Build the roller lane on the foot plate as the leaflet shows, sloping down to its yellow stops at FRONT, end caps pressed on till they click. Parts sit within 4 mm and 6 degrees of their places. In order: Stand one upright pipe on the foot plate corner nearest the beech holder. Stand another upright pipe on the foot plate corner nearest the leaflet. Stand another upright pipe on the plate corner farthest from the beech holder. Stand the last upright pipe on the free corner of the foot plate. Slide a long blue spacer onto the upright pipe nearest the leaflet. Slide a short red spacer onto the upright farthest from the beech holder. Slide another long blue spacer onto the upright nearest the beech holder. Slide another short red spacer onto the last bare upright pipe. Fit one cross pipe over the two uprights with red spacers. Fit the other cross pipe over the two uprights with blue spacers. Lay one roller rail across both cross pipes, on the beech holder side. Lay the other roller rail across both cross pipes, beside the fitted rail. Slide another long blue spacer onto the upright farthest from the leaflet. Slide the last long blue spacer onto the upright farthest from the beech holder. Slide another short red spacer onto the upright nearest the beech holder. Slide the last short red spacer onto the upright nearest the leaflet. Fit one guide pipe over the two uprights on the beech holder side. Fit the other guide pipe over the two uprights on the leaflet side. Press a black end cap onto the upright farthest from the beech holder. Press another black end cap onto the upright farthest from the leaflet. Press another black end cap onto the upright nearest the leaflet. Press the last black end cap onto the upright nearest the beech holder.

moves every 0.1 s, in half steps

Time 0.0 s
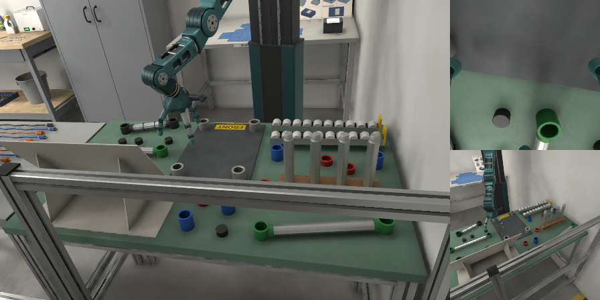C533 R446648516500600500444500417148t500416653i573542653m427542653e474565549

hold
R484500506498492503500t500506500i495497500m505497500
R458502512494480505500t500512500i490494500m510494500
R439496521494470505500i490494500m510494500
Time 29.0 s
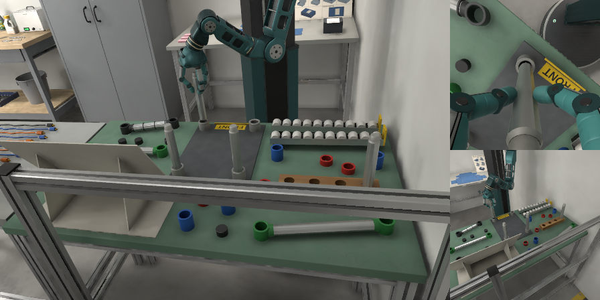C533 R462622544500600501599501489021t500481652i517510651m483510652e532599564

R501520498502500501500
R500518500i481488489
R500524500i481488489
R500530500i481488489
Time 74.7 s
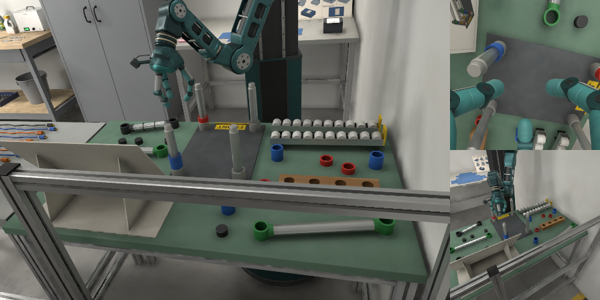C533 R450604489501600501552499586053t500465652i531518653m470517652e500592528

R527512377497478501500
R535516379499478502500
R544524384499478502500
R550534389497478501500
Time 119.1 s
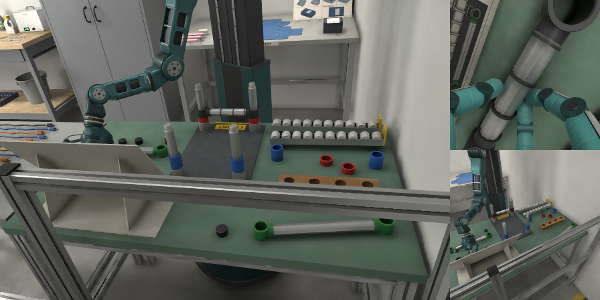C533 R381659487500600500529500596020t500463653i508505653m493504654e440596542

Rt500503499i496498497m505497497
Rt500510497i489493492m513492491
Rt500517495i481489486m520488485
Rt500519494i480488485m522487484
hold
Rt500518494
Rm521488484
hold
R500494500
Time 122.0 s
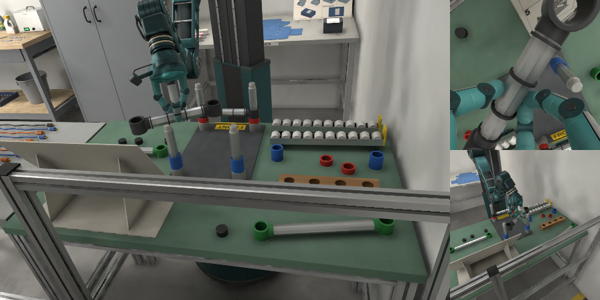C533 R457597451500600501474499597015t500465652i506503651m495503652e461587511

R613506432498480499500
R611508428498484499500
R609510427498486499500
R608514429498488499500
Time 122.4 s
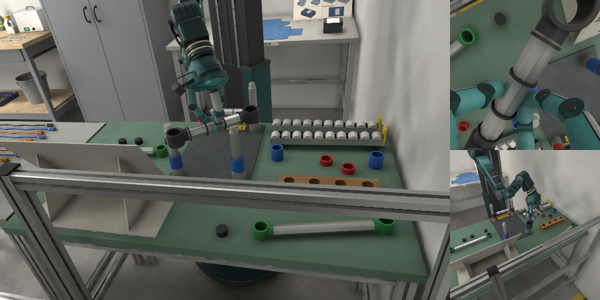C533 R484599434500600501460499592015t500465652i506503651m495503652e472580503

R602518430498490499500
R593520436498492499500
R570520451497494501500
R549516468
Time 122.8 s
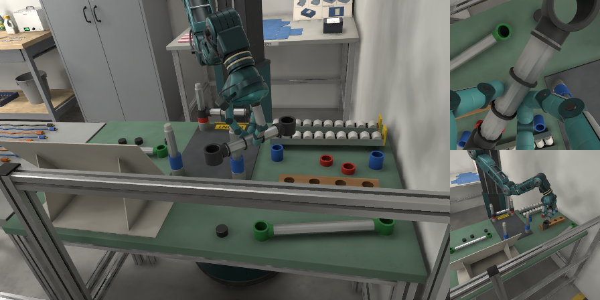C533 R504603422499600502454498589015t500465652i506503651m495503652e482571496

R523510484497498498500
R505502493
hold
hold
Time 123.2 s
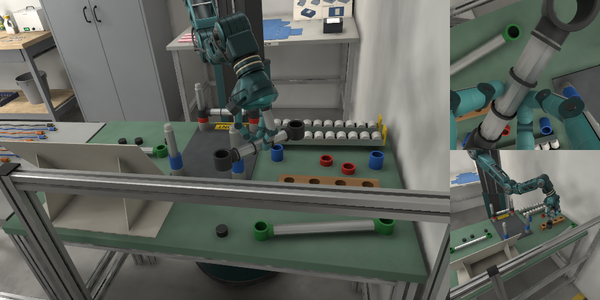C533 R507604419500600501453499588015t500465652i506503651m495503652e484570495

hold
hold
B498500497
B492500489
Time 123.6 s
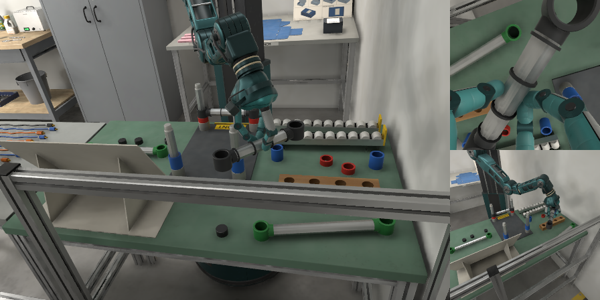C533 R507605419500600500453500588015t500465652i506503651m495503652e484570495

B483500477
R499496504 B474501463
B465502451
B458502442
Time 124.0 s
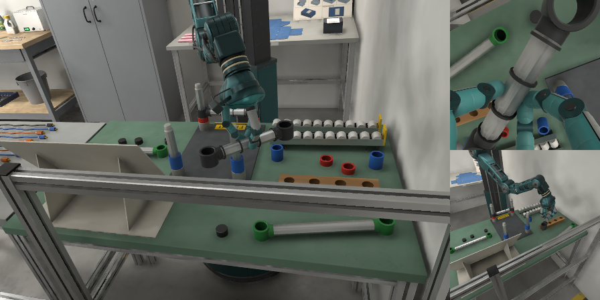C533 R501605423500600501460499592015t500465652i506503651m495503652e484570502

R502496504 B452503436
R502498501 B448504428
R498500499500502500500 B444504423
B442504422
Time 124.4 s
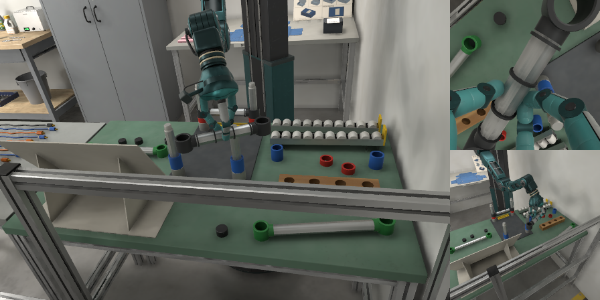C533 R485605437500600500482500598015t500465652i506503651m495503652e486570516

B441505421
B442505421
B445504427
B449504434
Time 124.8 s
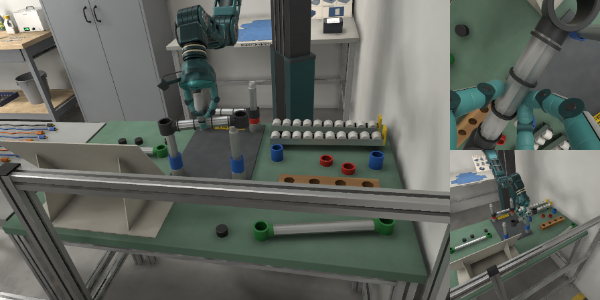C533 R474604454500600500506500600015t500465652i506503651m495503652e492570531

R499500497 B455503439
B461503448
R499500497 B469502459
B476501470
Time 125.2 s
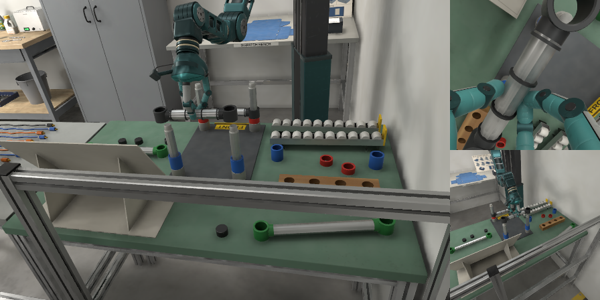C533 R468604468500600500522500598015t500465652i506503651m495503652e499570540

B485501483
R498500499 B494501493
hold
R496502499500498500500
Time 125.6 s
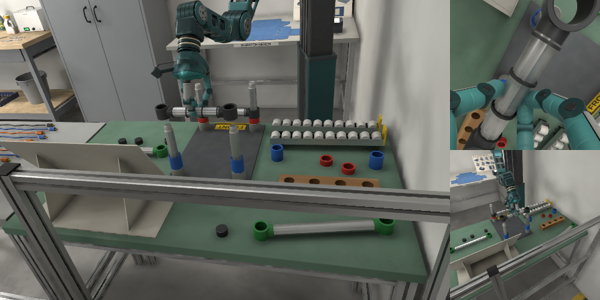C533 R469604470500600500524500597015t500465652i506503651m495503652e501570542

R497500501
hold
hold
hold
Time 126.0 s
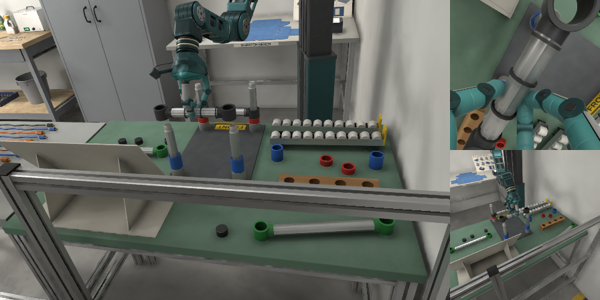C533 R468604470500600500524500597015t500465652i506503651m495503652e501570542

hold
hold
R504516501 B500500500
R512532501497500501500
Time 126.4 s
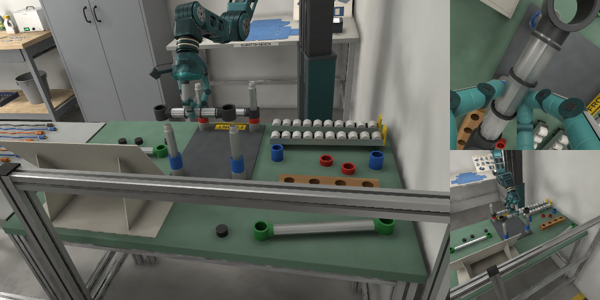C533 R468606470500600500524500597015t500465652i506503651m495503652e501570542

R513538499
R508530498
R503528499499500502500
R500528500
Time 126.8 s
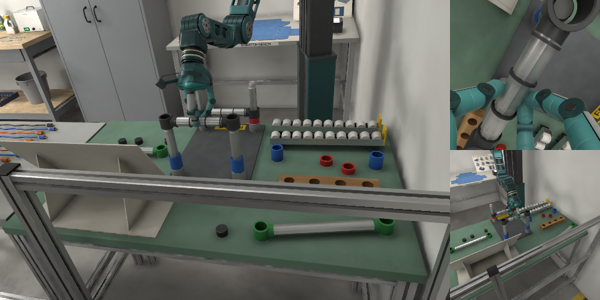C533 R470613469500600499524501597015t500465652i506503651m495503652e503573544

R499534502
R501540503
R502550501
R500554500
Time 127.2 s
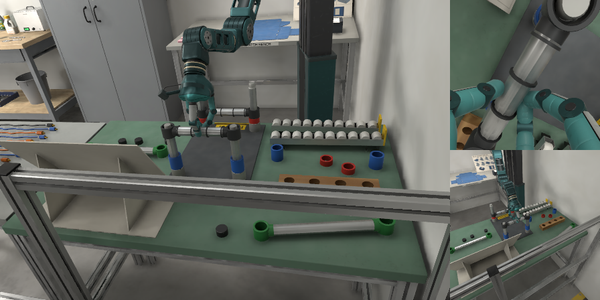C533 R470620470499600499524501597015t500465652i506503651m495503652e504575545

R500558500
R500558500
R502554501
R502546501
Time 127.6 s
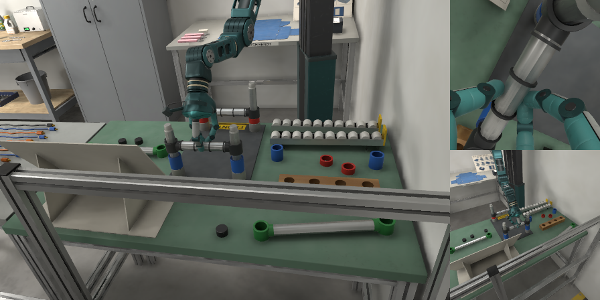C533 R470633469500600499524501597015t500465652i506503651m495503652e504576546

R500526500
hold
R499500502
hold
hold
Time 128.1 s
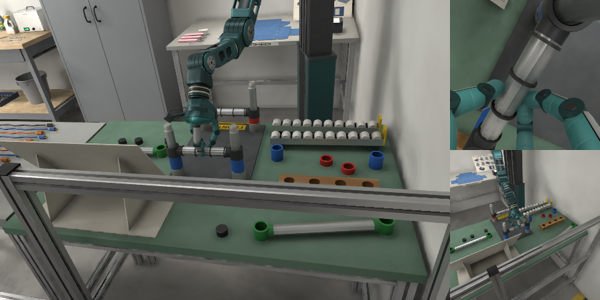C533 R470638469499600499524501597015t500465652i506503651m495503652e504576546

hold
Rt500516495i485491489m517490487
Rt500507498i502501497m499501496
Rt500497500i523513501m477513500
Rt500494501i530517502m471517501
R502500501t500493500i531518502m468518501
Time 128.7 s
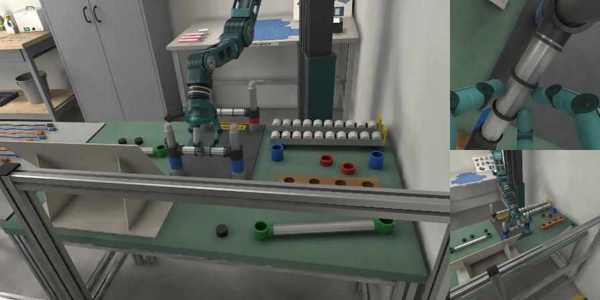C533 R470638470499600499524501597039t500463652i521512652m480512652e504576546

Ri516509500m483510500
Rt500498500i505503500m494504500
R500500500
R500486500
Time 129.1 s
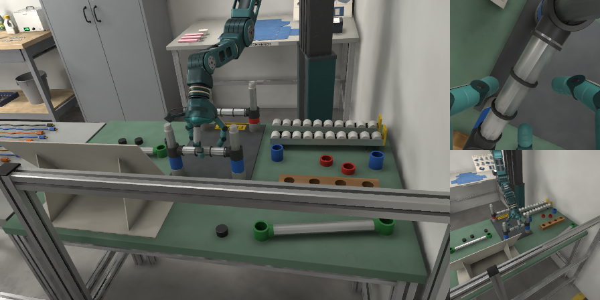C533 R470638470499600499524501597067t500458653i536521653m463521652e504576546

R500462500m501499500
R501446506500498500500
R505446513500492500500
R519460533501478498500t500498500i502501500m499501500
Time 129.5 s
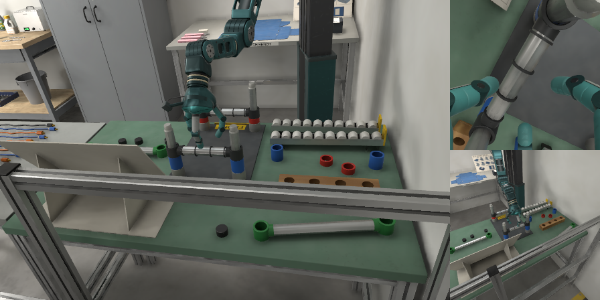C533 R471628471499600498521502598066t500458653i536521653m464521652e505578548

R538482561501460498500
R560500578501446498500
R582510581503438499500
R598510573503434499500
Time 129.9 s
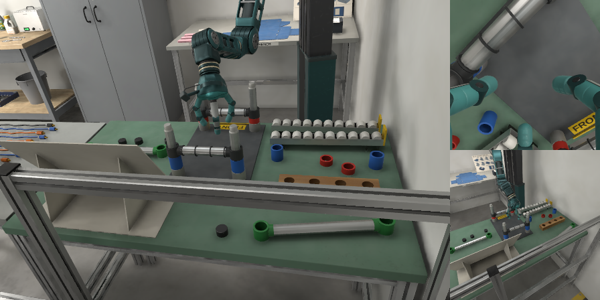C533 R482626485499600499486501599069t500457653i537522653m463521652e510588559

R609508561501434498500
R614506550501434498500
R618506540503432499500
R622504531503430499500
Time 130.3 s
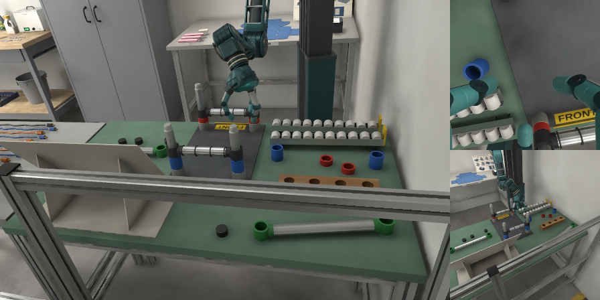C533 R506628496499600499441501581069t500457653i538522653m463521652e519595568

R623504522502426497500
R621506515502424497500
R616508508501424498500
R612514500503424499500
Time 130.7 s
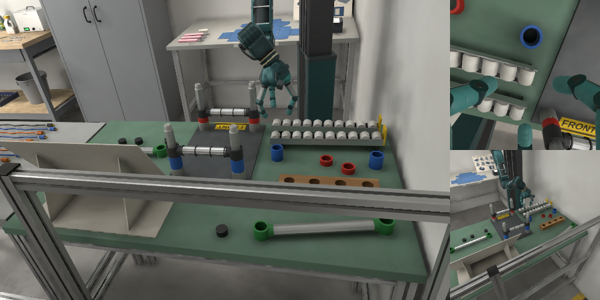C533 R531629500499600499408500539070t500457653i538522653m463521652e526596568

R604520497503422499500
R593530499501426498500
R581542503501432498500
R561548506501444498500
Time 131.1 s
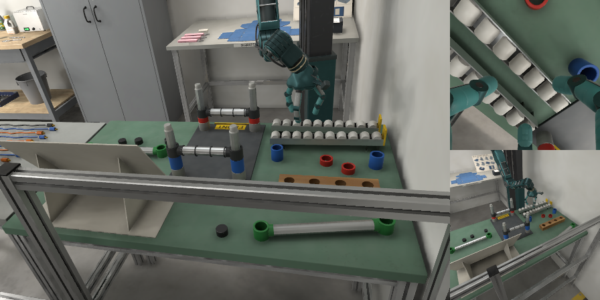C533 R551635500499600500401499486070t500457653i538522653m463521652e533593562

R541546511501460498500
R522532510499476497500
R508514506
hold
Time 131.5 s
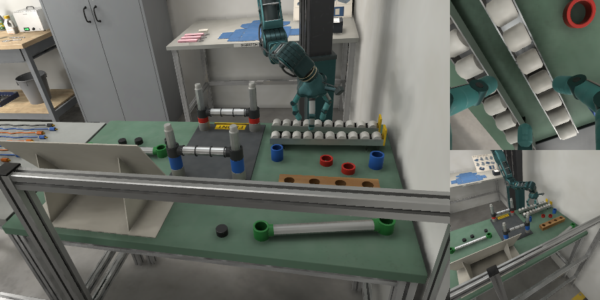C533 R557642502500600500406500466070t500457653i538522653m463521652e535593561

hold
B501500502
B505500509
B512500520
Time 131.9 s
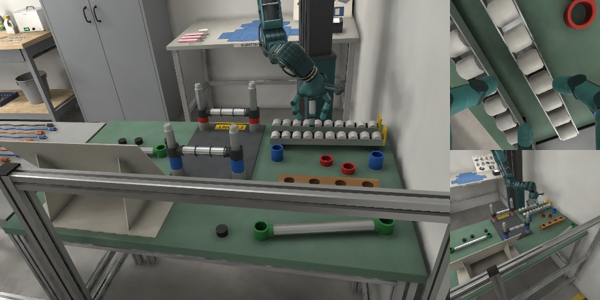C533 R557642502500600500406500465070t500457653i538522653m463521652e535593561

B518500530
B524501540
B529501549
R500500500 B534502556
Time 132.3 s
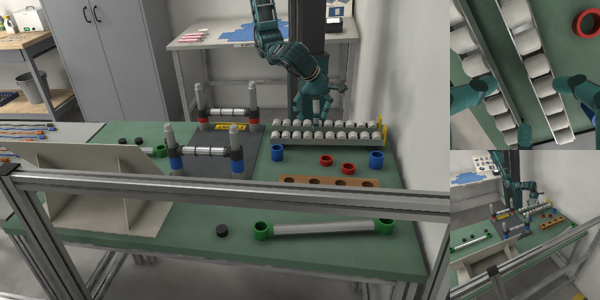C533 R559642503500600500410500456070t500457653i538522653m463521652e530593559

R501500498500498500500 B538502563
B541503570
R498500499 B544503575
B547503578
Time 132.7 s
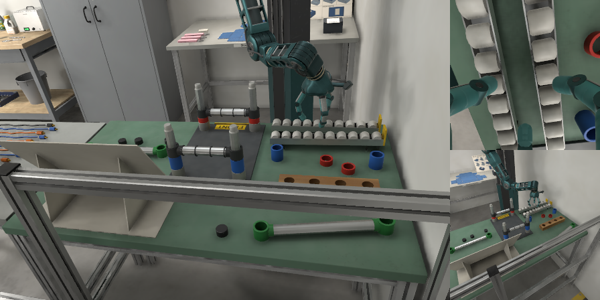C533 R562642504500600500422500437070t500457653i538522653m463521652e522593553

B548503580
B548504583
B548504583
B547504579
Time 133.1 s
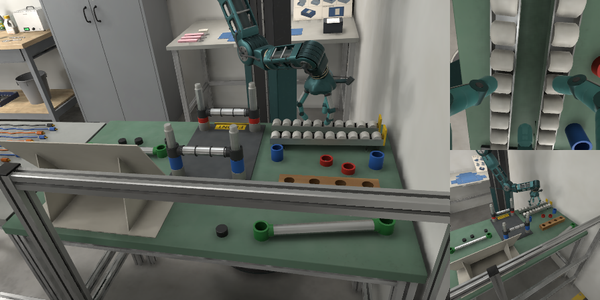C533 R564642507500600500438500422070t500457653i538522653m463521652e514593545

B545503575
B542503571
B539503565
B535502559
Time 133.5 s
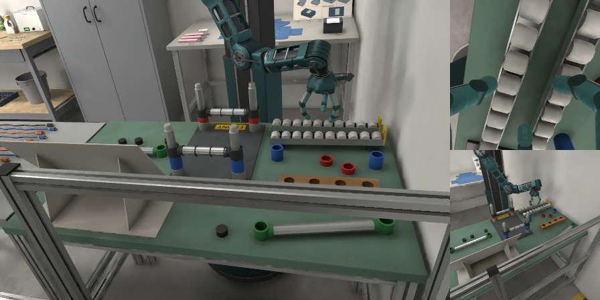C533 R566642509500600500456500410070t500457653i538522653m463521652e509593536

B530502549
B525502542
B519501532
B513501521
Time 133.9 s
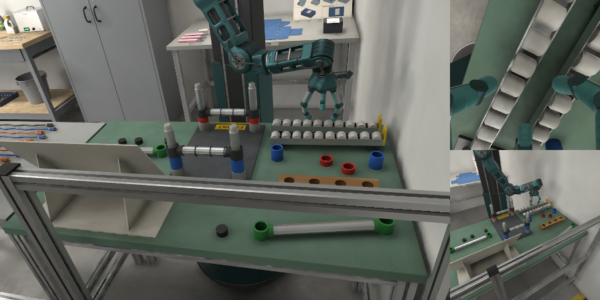C533 R567642511500600500470500405070t500457653i538522653m463521652e507593530

B507501512
R500500500500502500500
hold
hold
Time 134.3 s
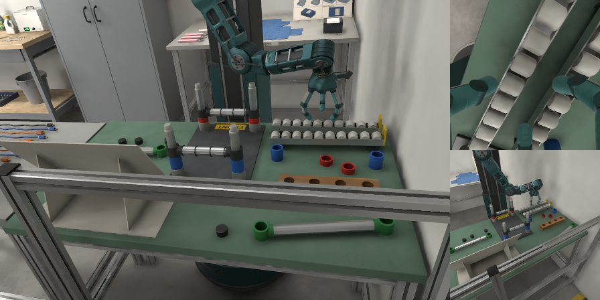C533 R567642511500600500471500404070t500457653i538522653m463521652e507593529

R508514506500496500500 B500500500
R516530509500494500500
R513546506
R503554502
